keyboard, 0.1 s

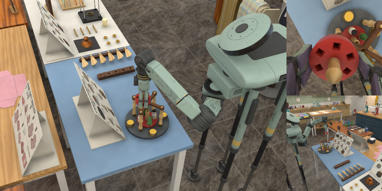R 26 1155 1170, -1 100 0, -2 0 100, 74. Base. Camera 1430, 2 70 72, 100 -2 0

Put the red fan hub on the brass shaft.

> d4 r1 w14 e1 x9
